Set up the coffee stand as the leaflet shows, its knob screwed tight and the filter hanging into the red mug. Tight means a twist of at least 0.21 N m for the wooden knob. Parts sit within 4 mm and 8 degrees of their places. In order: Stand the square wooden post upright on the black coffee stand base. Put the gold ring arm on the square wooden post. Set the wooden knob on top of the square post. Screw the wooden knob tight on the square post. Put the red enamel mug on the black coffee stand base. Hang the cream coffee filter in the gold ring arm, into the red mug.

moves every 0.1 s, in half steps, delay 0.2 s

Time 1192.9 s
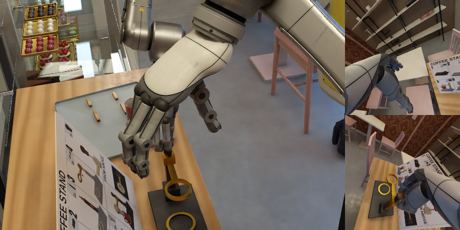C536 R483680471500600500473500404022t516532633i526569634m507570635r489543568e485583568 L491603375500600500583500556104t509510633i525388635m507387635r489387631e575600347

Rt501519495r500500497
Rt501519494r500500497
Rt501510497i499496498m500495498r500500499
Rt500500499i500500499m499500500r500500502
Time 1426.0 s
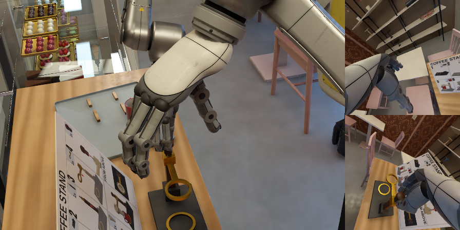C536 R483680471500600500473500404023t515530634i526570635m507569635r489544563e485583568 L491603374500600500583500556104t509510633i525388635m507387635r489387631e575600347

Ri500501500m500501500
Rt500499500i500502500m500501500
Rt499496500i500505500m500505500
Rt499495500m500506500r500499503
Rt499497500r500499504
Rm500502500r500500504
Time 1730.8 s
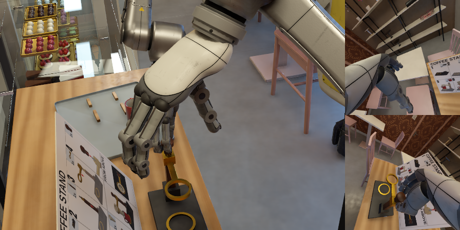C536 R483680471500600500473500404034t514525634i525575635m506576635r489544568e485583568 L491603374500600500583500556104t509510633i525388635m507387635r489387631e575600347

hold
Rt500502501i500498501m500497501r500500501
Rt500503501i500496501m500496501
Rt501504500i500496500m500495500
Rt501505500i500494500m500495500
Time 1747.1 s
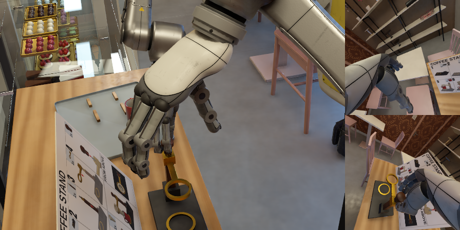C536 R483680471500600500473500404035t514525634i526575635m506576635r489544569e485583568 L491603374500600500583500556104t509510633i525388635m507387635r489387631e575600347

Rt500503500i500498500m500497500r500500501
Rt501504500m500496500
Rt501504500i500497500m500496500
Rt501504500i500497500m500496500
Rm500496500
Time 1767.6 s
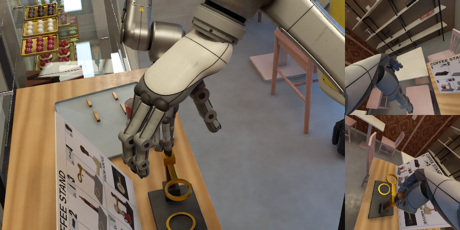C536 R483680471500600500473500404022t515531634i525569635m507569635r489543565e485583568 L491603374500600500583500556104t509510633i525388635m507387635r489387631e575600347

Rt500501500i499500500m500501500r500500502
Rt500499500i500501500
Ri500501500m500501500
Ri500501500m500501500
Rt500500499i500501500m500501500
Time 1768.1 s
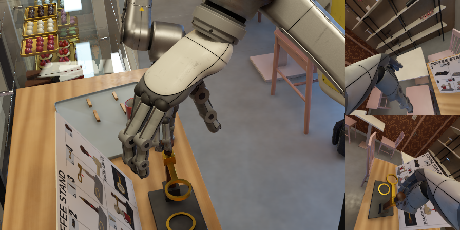C536 R483680471500600500473500404026t515529634i525571635m506571635r489544566e485583568 L491603374500600500583500556104t509510633i525388635m507387635r489387631e575600347

Rt499496500i500505500m500505500
Rt499495500i500506500m500505500r500500502
Rr500500504
Rt500499500
Rm500501500r500500503
hold
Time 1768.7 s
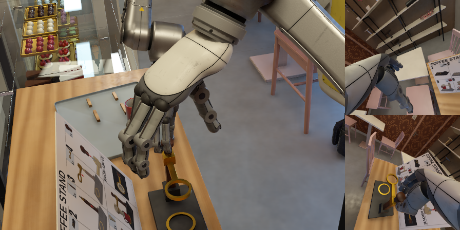C536 R483680471500600500473500404035t514525634i525576635m507576635r489544568e485583568 L491603374500600500583500556104t509510633i525388635m507387635r489387631e575600347

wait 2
Rt500503500i500496500m500497500
Rt501504500i500495500m500496500
Ri500495500m500496500
Rt500503500i500495500m500496500
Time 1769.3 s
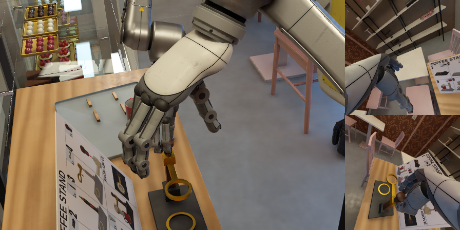C536 R483680471500600500473500404031t515527634i525574636m507574635r489544571e485583568 L491603374500600500583500556104t509510633i525388635m507387635r489387631e575600347

Rt500503500m500496500
hold
Rt500506499i500496499m500498499r500500499
Rt501515495i499492497m500494497r500500497
Rt502522493i499489496m500491496
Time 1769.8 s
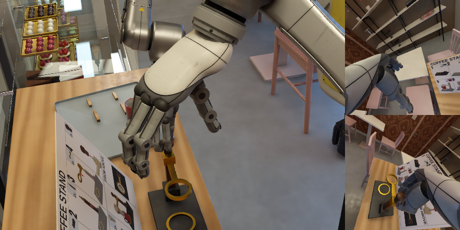C536 R483680471500600500473500404024t515530634i526569636m507570635r489544571e485583568 L491603374500600500583500556104t509510633i525388635m507387635r489387631e575600347

Rt502521494r500500497
Rt502522494i498488497m500490497r500500497
Rt502522493r500500497
Rt502521494r500500497
Rt501518495i498490497m499492497r500501497
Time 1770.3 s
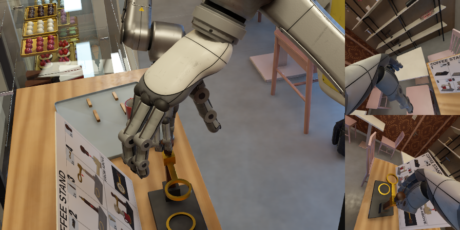C536 R483680471500600500473500404022t515531634i526569635m507569635r489544567e485583568 L491603375500600500583500556104t509510633i525388635m507387635r489387631e575600347

Rt501516495i499491497m499493497r500501497
Rt500508498i499496499m500497499r500500499
Rt500501500i501500500m501500500r500499502
Rt500499500i500501500m501501500
Ri500501500
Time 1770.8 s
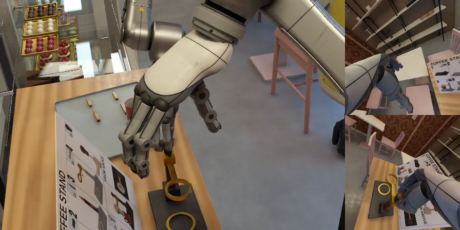C536 R483680471500600500473500404023t515531634i526569636m506569635r489544563e485583568 L491603374500600500583500556104t509510633i525388635m507387635r489387631e575600347

Ri499501500m500501500
Rt500500499i500501500m500501500
Rt499496500i500505500m500505500
Rt499494500i500506500m500506500r500500503
Rt499495500r500500504
Rt500499500m500502500r500500505
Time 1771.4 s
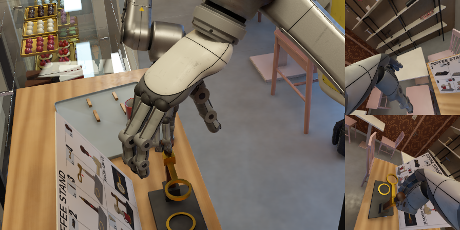C536 R483680471500600500473500404030t515527634i526573636m507574635r489543565e485583568 L491603374500600500583500556104t509510633i525388635m507387635r489387631e575600347

hold
Rr500500502
hold
hold
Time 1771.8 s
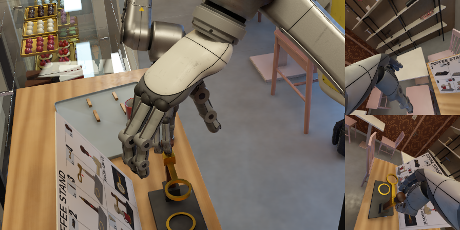C536 R483680471500600500473500404036t514525634i526576636m507577635r489543571e485583568 L491603375500600500583500556104t509510633i525388635m507387635r489387631e575600347

Rt500503500i500495499m500497500
Rt501504500i500494499m500495500
Ri500494500
Rt500503500i500496500m500495500
Rt500503500m500496500
hold
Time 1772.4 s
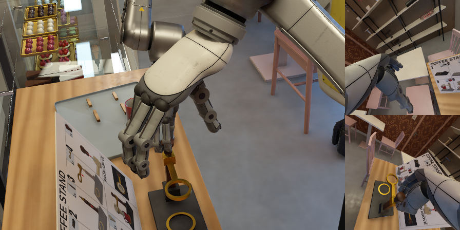C536 R483680471500600500473500404027t515528634i526571635m507572635r489543571e485583568 L491603374500600500583500556104t509510633i525388635m507387635r489387631e575600347

Rt500504499i500498499
Rt501513496i499493498m499495497r500500498
Rt502521494i498489497m499490496r500500497
Rt502522493i498489497m499490496r500500497
Rt502522493i498488497m500490496r500500497
Rt501511497i499494498m500495498r500500499
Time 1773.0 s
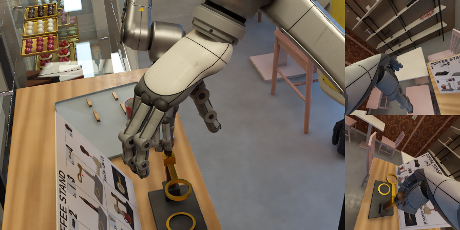C536 R483680471500600500473500404022t515531633i526568635m506569635r489543569e485583568 L491603375500600500583500556104t509510633i525388635m507387635r489387631e575600347

Rt500499500i500501500m500501500r500500502
Rr500500502
Rt500499500i500501500m500501500
Ri500501500m500501500
Rt500499500i500501500m500502500
Rt499497500i500504500m500504500
Rt499496500i500503500
Rt500498500i500504500m500503500r500500501
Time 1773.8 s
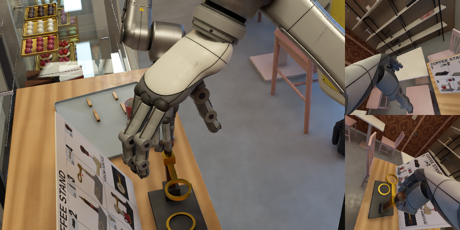C536 R483680471500600500473500404026t515528634i526571635m506571635r489543569e485583568 L491603374500600500583500556104t509510633i525388635m507387635r489387631e575600347

Ri500503500m500502500
Rr500500502
Rt500499500m500501500
Ri500501500
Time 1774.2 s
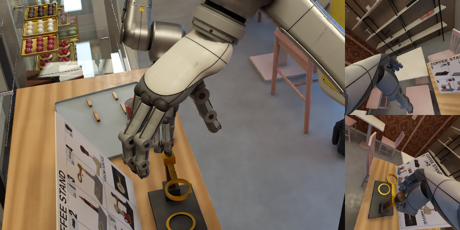C536 R483680471500600500473500404034t515526634i526576635m506576635r489543570e485583568 L491603374500600500583500556104t509510633i525388635m507387635r489387631e575600347

hold
Rt500503500i500497500m500497500
Ri500496500m500496500
Rt501504500i500496500m500496500
Ri500496500m500496500
Rt500503500i500496500m500496500
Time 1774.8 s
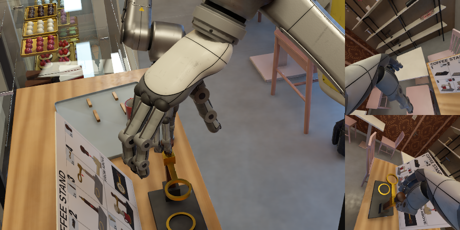C536 R483680471500600500473500404030t515528634i526573635m506573635r489543571e485583568 L491603374500600500583500556104t509510633i525388635m507387635r489387631e575600347

hold
Rt500499500i499500500m501500500
Rt500508498i499497499m500497498r500500499
Rt501517496i499492498m500492497r500500497
Rt502523493i499489497m499489496
Rt502521493r500500497
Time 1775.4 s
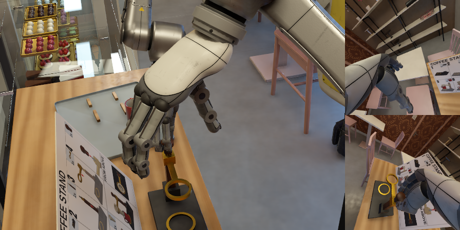C536 R483680471500600500473500404024t515530634i525570635m507570635r489543570e485583568 L491603374500600500583500556104t509510633i525388635m507387635r489387631e575600347

Rt502522493i498489497m500489496r500500497
Rt502521493r500500497
Rt501520494r500500497
Rt501519495i499490497m499491497r500501497
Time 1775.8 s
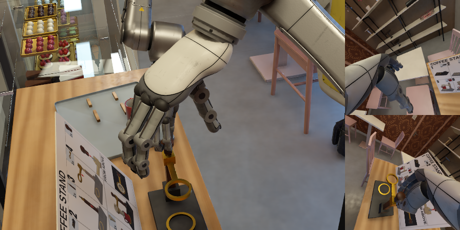C536 R483680471500600500473500404021t515531633i525569635m507569635r489543566e485583568 L491603375500600500583500556104t509510633i525388635m507387635r489387631e575600347

Rt500510498i499495499m500495499r500500499
Rt500501500i500501500m501500500r500500502
Rt500500499m500501500
Rt500500499i500501500
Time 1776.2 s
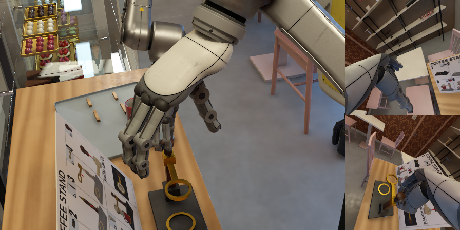C536 R483680471500600500473500404022t515530634i526569635m507569635r489544564e485583568 L491603374500600500583500556104t509510633i525388635m507387635r489387631e575600347

Rt500500499i500501500m500501500
Rt500499500i500501500
Rt499496500i500505500m500506500
Rt499495501i500506500m500507500r500500503
Rm500505500r500500504
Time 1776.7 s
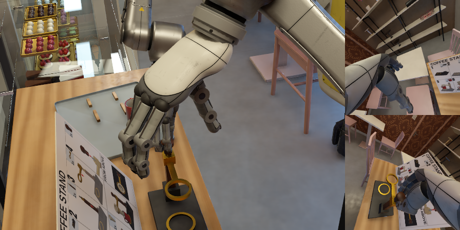C536 R483680471500600500473500404027t515528633i526571635m507571635r489544566e485583568 L491603374500600500583500556104t509510633i525388635m507387635r489387631e575600347

Rt500499501r500500504
hold
Rt500501500r500500502
hold
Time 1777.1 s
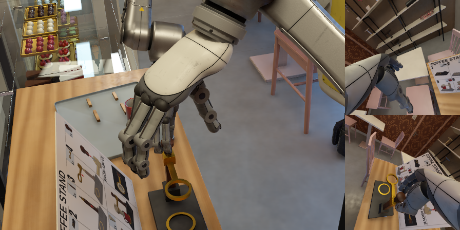C536 R483680471500600500473500404037t514524635i526577636m507577635r489544570e485583568 L491603374500600500583500556104t509510633i525388635m507387635r489387631e575600347

hold
Rt501505500i500496500m500496500
Ri500495500m500495500
Rt501505500i500495500m500495500
Rt501504500i500495500m500495500
Rt500505498i500498499m500498499r500500499
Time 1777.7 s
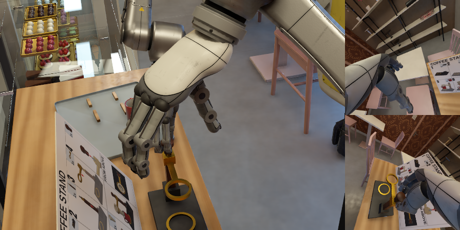C536 R483680471500600500473500404028t515529634i526573636m507573635r489544571e485583568 L491603375500600500583500556104t509510633i525388635m507387635r489387631e575600347

Rt501513496i499495498m499495498r500500497
Rt502521493i499492497m499492496
Rt502522493i499491497m499491496r500500497
Rt502521493i499490497r500500497
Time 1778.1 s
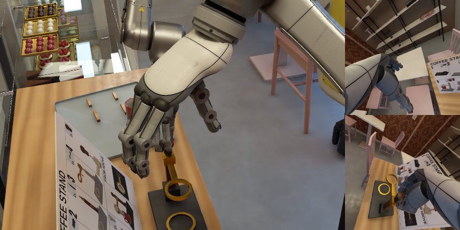C536 R483680471500600500473500404023t515531634i526570635m507570635r489544570e485583568 L491603375500600500583500556104t509510633i525388635m507387635r489387631e575600347

Rt502522493i498489497m500491497r500500497
Rt501522493r500500497
Rt501522493r500501497
Rt501521493i498490497r500501497
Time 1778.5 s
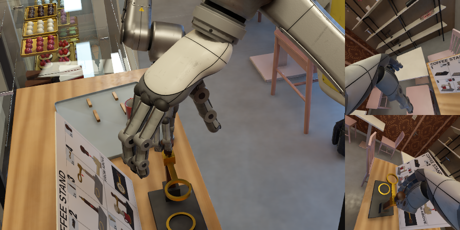C536 R483680471500600500473500404021t516532634i526569635m506570634r489544565e485583568 L491603375500600500583500556104t509510633i525388635m507387635r489387631e575600347

Rt500511497i499495498m500496498r500500499
Rt500500499i501500500m500499500r500499502
Rt500499500i500501500m500501500
hold
Rt500501500i500501500m500501500
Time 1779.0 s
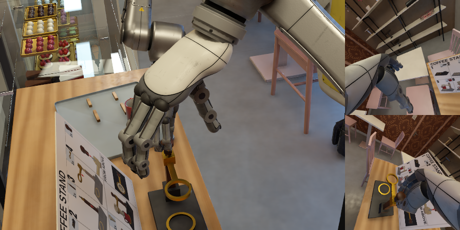C536 R483680471500600500473500404024t515530634i526570635m506570635r489544564e485583568 L491603375500600500583500556104t509510633i525388635m507387635r489387631e576600347

Rt500500499i500502500m500502500
Rt500497500i500504500m500505500
Rm500504500
Rm500502500
Rt500498500i500501500m500501500r500500502
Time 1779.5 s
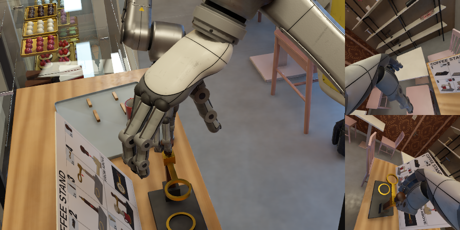C536 R483680471500600500473500404031t515527634i526574635m506575635r489544565e485583568 L491603374500600500583500556104t509510633i525388635m507387635r489387631e575600347

Ri500501500r500500504
Rt500499500i500502500r500500505
hold
Rm500501501
Rt500502501i500497501m500498501r500500501
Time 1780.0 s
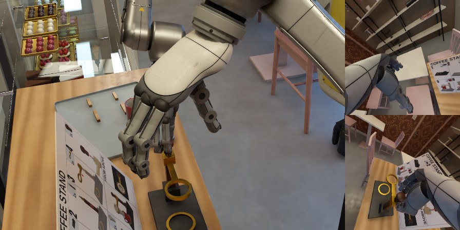C536 R483680471500600500473500404034t515526634i526576635m506576635r489543569e485583568 L491603374500600500583500556104t509510633i525388635m507387635r489387631e575600347

Rt501504500m500496500
Rt501504500i500496500m500495499
Rt501505500i500494500m500495500
hold
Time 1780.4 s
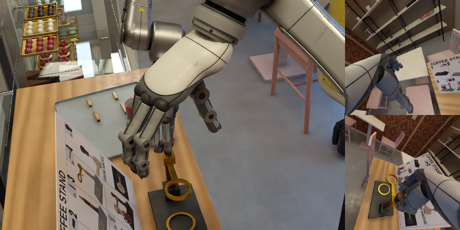C536 R483680471500600500473500404029t515528634i526573636m506573635r489543571e485583568 L491603374500600500583500556104t509510633i525388635m507387635r489387631e575600347

Rt500501500i500499500m501500500
Rt500509497i499497498m500497498r500500498
Rt501517494i499493497m500493496r500500497
Rt502519494i499492497m499491496r500500497
Rt501520494i499491498m500491497r500500497
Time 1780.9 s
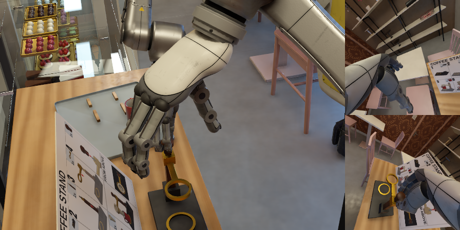C536 R483680471500600500473500404023t515531633i525570635m507570635r489544570e485583568 L491603375500600500583500556104t509510633i525388635m507387635r489387631e575600347

Rt501520494m500491497r500500497
Rt502521493i498489497m500490496r500500497
Rt502521493m499489496r500500497
Rt501511497i499495498m500495498r500500499
Rt500501500i501500500m501500500r500500502
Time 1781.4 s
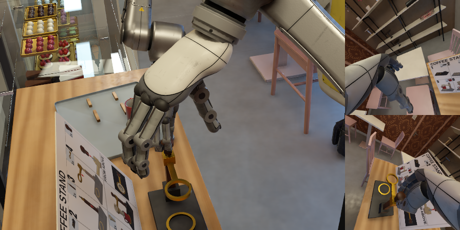C536 R483680471500600500473500404022t516532633i526569635m507570634r489544565e485583568 L491603375500600500583500556104t509510633i525388635m507387635r489387631e575600347

Rt500499500i500501500m501501500
Ri500501500m500501500
Ri500501500m500501500
Rt500500499i500502500m500502500
Rt500497500i500504500m500505500
Rt499496500m500504500
Rm500502500
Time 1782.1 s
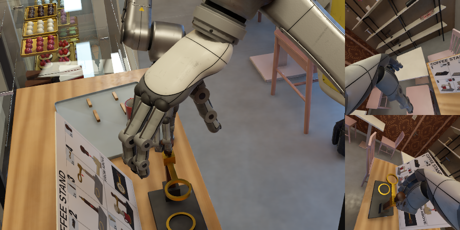C536 R483680471500600500473500404027t515529633i526572635m507572635r489544567e485583568 L491603374500600500583500556104t509510633i525388635m507387635r489387631e575600347

Rt500499500i500502500r500500502
Rt500499500m500501500r500500503
Ri500502500r500500503
Rr500500502
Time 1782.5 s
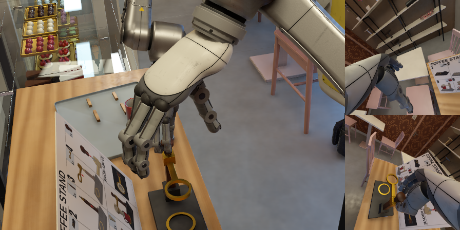C536 R483680471500600500473500404034t515526634i526575635m507576635r489544568e485583568 L491603374500600500583500556104t509510633i525388635m507387635r489387631e575600347

Rr500500502
Rt500502500i500497500m500497500
Rt501503500i500496500m500496500
Rm500496500
Rt500503500i500496500m500496500
Ri500496500m500496500
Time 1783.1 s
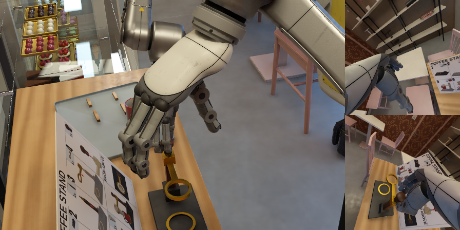C536 R483680471500600500473500404030t515527634i526573635m507573635r489544571e485583568 L491603374500600500583500556104t509510633i525388635m507387635r489387631e575600347

Rt500502500
Rt500498500i500501500m500501500
Rt500506499i499498499m500498499r500500499
Rt501510498i499496499m499496498r500500497
